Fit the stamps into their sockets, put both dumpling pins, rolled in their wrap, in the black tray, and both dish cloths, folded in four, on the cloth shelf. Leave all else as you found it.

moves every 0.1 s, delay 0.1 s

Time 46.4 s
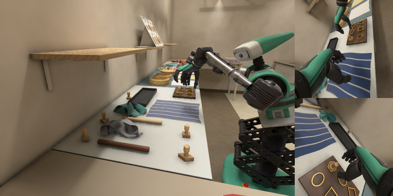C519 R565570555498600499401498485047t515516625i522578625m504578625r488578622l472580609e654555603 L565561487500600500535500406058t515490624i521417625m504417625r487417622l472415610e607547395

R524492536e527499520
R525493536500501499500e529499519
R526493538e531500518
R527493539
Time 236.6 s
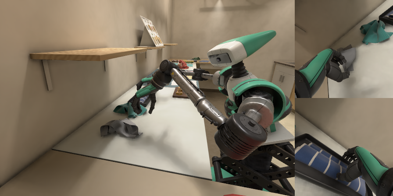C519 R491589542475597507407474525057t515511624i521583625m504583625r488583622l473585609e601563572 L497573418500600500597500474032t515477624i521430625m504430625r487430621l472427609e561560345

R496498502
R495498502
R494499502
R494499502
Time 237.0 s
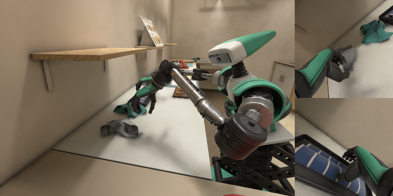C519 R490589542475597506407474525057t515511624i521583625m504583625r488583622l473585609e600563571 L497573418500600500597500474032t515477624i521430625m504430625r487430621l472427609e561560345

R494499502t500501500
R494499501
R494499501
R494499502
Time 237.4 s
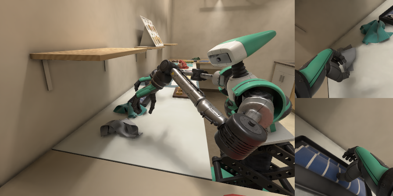C519 R487588543475597506406475525056t515511624i521583625m504583625r488583622l473585609e598562570 L497573418500600500597500474032t515477624i521430625m504430625r487430621l472427609e561560345

R493498502
R493499501
R494499501e495496497
R495500502
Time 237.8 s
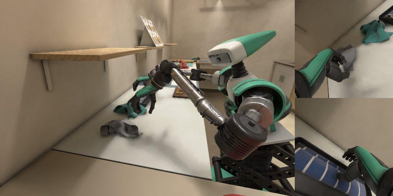C519 R484588544475597506406475525056t515511624i521583625m504583625r488583622l473585609e596562569 L497573418500600500597500474032t515477624i521430625m504430625r487430621l472427609e561560345

R496499501
R496500501
R496500501
R497500501
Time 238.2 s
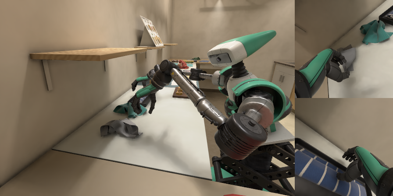C519 R482588544475597506407475525056t515511624i521583625m504583625r488583622l473585609e595562568 L497573418500600500597500474032t515477624i521430625m504430625r487430621l472427609e561560345

hold
hold
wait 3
R499500500
R497499500
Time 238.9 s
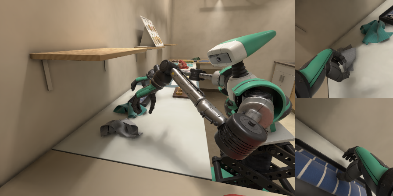C519 R481588544475597507407474525056t515511624i521583625m504583625r488583622l473585609e594562567 L497573418500600500597500474032t515477624i521430625m504430625r487430621l472427609e561560344

R496499501
R495499501
R495500501
R495501502
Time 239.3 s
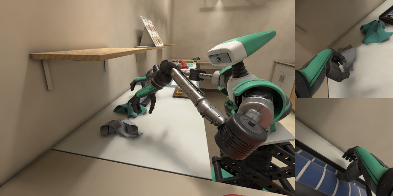C519 R479588545475597506407474525056t515511624i521583625m504583625r488583622l473585609e593562566 L497573418500600500597500474032t515477624i521430625m504430625r487430621l472427609e561560344

R496501502
R497501501
R497501501
R497501501
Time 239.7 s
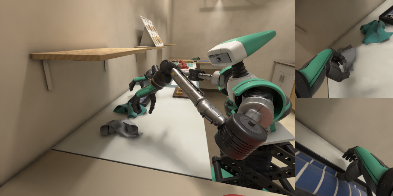C519 R477589545475597506407474525056t515511624i521583625m504583625r488583622l473585609e591562565 L497573418500600500597500474032t515477624i521430625m504430625r487430621l472427609e561560344

R498500500
R499499500
hold
hold
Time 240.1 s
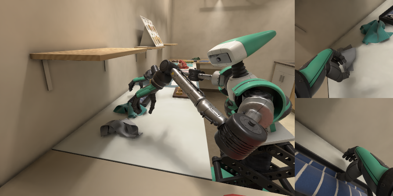C519 R476589546475597507407474525056t515511624i521583625m504583625r488583622l473585609e591562565 L497573418500600500597500474032t515477624i521430625m504430625r487430621l472427609e561560344

hold
R500498500
R500496500
R500493500
R500491500
R501488499
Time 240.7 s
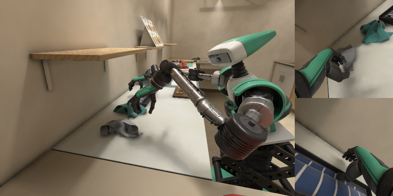C519 R476588546475597506407474525056t515511624i521583625m504583625r488583622l473585609e590562565 L497573418500600500597500474032t515477624i521430625m504430625r487430621l472427609e561560344

R503486497
R509485492500498499500
R516486487500497498500
R523489482500497497500e510493507
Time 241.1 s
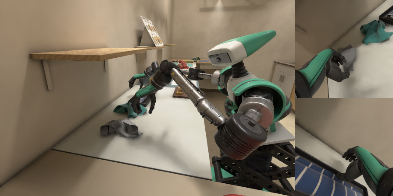C519 R477582544476597506406475524056t515511624i521583625m504583625r488583622l473585609e591560565 L497573418500600500597500474032t515477624i521430625m504430625r487430621l472427609e561560344

R528492477499496497500e511494508
R529494476499496497500e511496508
R528495476499496497500e509497506
R528494476499495496500e508497505
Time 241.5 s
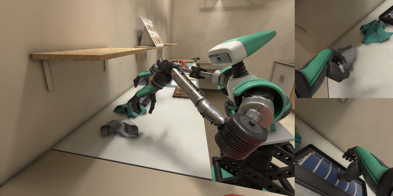C519 R489578535479598504404478519056t515511624i521583625m504583625r488583622l473585609e595558568 L497573418500600500597500474032t515477624i521430625m504430625r487430621l472427609e561560345

R529492477499495496500e507496504
R529492477499496496500e507496504
R526491478499496497500e506494503
R522493480500496497500
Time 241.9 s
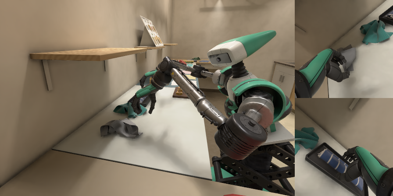C519 R501575525483599502402483513056t515511624i521583625m504583625r488583622l473585609e599556571 L497573418500600500597500474032t515477624i521430625m504430625r487430621l472427609e561560344

R517496484500497498500
R511498489499498498500
R507499493
hold
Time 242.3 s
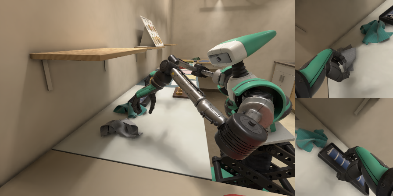C519 R509574518486599501401486508056t515511624i521583625m504583625r488583622l473585609e600555571 L497573418500600500597500474032t515477624i521430625m504430625r487430621l472427609e561559344

R501499499
hold
hold
hold
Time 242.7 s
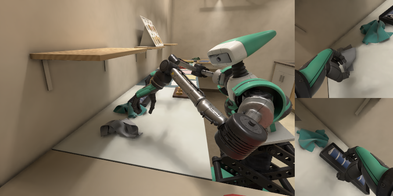C519 R510573517486599501401486508056t515511624i521583625m504583625r488583622l473585609e600555571 L497573418500600500597500474032t515477624i521430625m504430625r487430621l472427609e561559344

hold
R500500500
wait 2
R499500498500499500500t500503500i500497500m500497500r500497500l500498500
R499501496500497500500t500505500i500495500m500495500r500495500l500496500
R499502493501494499500i500495500r500495500
R498502489501491499500t500504500i500495500m500495500r500495500l500496500
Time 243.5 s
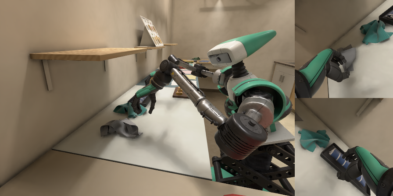C519 R509574516487599501401487505050t515514624i521579625m504579625r488580622l473582609e600555571 L497573418500600500597500474032t515477624i521430625m504430625r487430621l472427609e561559344

R496503486500488499500t500502500i500499500m500499500l500496500
R496504485500486499500t500506500i500497500m500499500
R496504485501484499500t500499500i500499500
R496503484501484499500t500504500i500496500m500498500
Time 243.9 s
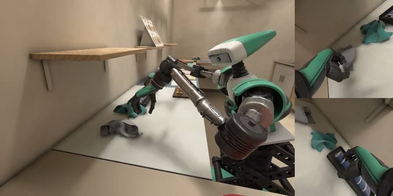C519 R508576510489599499402489486042t515519624i521576625m504577625r488576622l473578609e597556570 L497573418500600500597500474032t515477624i521430625m504430625r487430621l472427609e561559344

R496503484500484498500t500499500i500499500
R496503484500484498500
R496503483500484498500i500501500
R496502482500484499500i500501500e489500492
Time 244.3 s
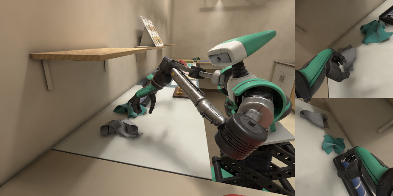C519 R506577503492600498408492462041t515519624i521574625m504575625r488576622l473578609e593558567 L497573418500600500597500474032t515477624i521430625m504430625r487430621l472427609e561559344

R496502482501484499500e488499491
R496502482501484499500e486501489
R495503482500483498500e485503487
R495503483500484498500e486503487
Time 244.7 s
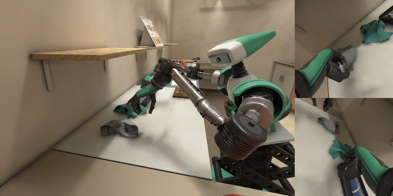C519 R504578495495600498420494440041t515518624i521575625m504575625r488576622l473578609e588558563 L497573418500600500597500474032t515477624i521430625m504430625r487430621l472427609e561560345

R496504484501484499500e486503486
R495506484501484499500e486504485
R493507484500484499500e485504483
R491508484500484499500
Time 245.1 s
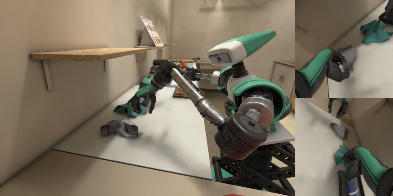C519 R502581488498600498437497422041t515518624i521575625m504575625r488576622l473578609e582559556 L497573418500600500597500474032t515477624i521430625m504430625r487430621l472427609e561559345

R489510484501484500500
R488511484501484500500
R489511486501484499500
R490511487501486500500
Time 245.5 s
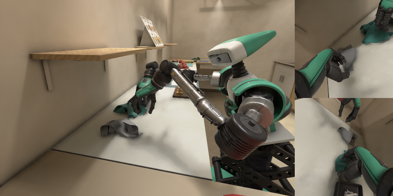C519 R497585481500600498458498409041t515518624i521575625m504575625r488576622l473578609e574561547 L497573418500600500597500475032t515477624i521430625m504430625r487430621l472427609e561560345

R493513490501490500500
R497514494500494500500
R499515498500497501500
R500516500
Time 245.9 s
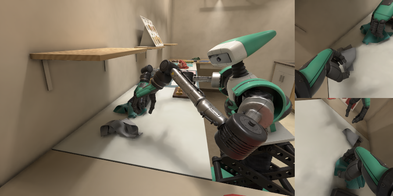C519 R495591477500600499471499404041t515518624i521575625m504575625r488576622l473578609e570563539 L497573418500600500597500474032t515477624i521430625m504430625r487430621l472427609e561559345

R500514501500500500500
R500511501
R500509501
R500507501
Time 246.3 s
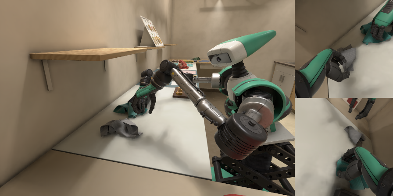C519 R495597477500600499471499404041t515518624i521575625m504575625r488576622l473578609e570566539 L497573418500600500597500474032t515477624i521430625m504430625r487430621l472427609e561559345

R500504500
R500503500
hold
hold
Rt500505500i500495500m500496500r500495500l500496500
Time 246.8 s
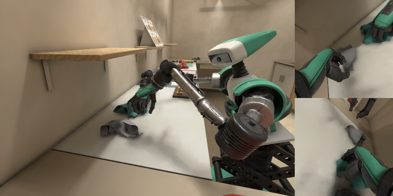C519 R495598477500600499471499404041t515518624i521575625m504575625r488576622l473578609e571567539 L497573418500600500597500474032t515477624i521430625m504430625r487430621l472427609e561559344

hold
R500503500i500495500m500496500r500494500l500496500
Rt500505500i500495500m500496500r500494500l500496500
Ri500495500m500496500r500494500l500496500
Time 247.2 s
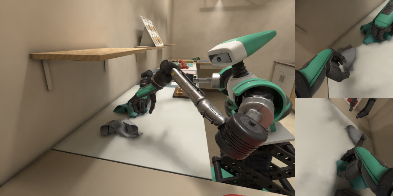C519 R495598478500600499471499404034t515521624i521570625m504571625r488570622l473574609e571567539 L497573418500600500597500474032t515477624i521430625m504430625r487430621l472427609e561559345

Rt500504500i500494500m500496500r500494500l500496500
Rt500505500i500494500m500496500r500494500l500495500
Rt500505500i500494500m500496500r500494500l500495500
Rt500505500i500494500m500496500r500494500l500494500
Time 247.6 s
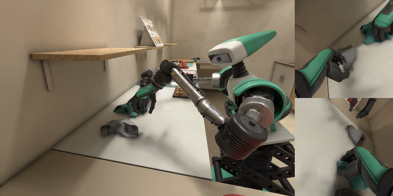C519 R495598477500600499471499404025t515525625i521563626m504566625r488563622l472568610e571567539 L497573418500600500597500474032t515477624i521430625m504430625r487430621l472427609e561559344

Rt500506500i500494500m500496500r500494500l500494500
Rt500506500i500494500m500496500r500494500l500494500
Rt500506500i500494500m500496501r500494500l500494500
Rt500506500i500494500m500495501r500494500l500494500
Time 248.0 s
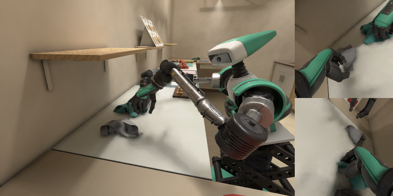C519 R495598477500600499471499404013t515530625i521556626m504561625r488555622l472561610e571567539 L497573418500600500597500474032t515477624i521430625m504430625r487430621l472427609e561559344

Rt500506500i500493499m500495500r500494499l500494500
Rt500506499i500493498m500494499r500494499l500494500
Rt500506499m500494499l500494500
Rt500505500m500495500r500498500l501495500
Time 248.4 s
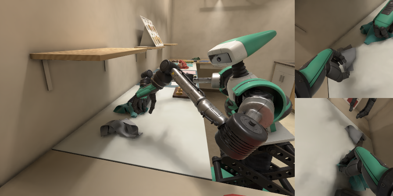C519 R495598477500600499471499404002t514535625i521550625m504554625r487548621l472553610e571567539 L497573418500600500597500474032t515477624i521430625m504430625r487430621l472427609e561559344

Rt501502500m500495500
Rm500494500
Rt501507498i500498499m500498499
Rt501511497i499495498m500498498
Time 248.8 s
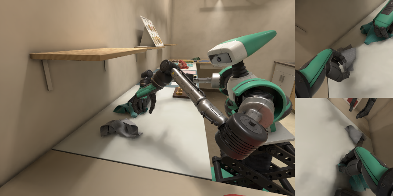C519 R495598477500600499471499404000t515535625i521550625m504550626r487547621l473549610e571567539 L497573418500600500597500474032t515477624i521430625m504430625r487430621l472427609e561559344

Rt501514496i499494498
hold
R500504500
Rm501497499
Rt502517495i499491497m501496498
Rt503523491i499488495m501494497
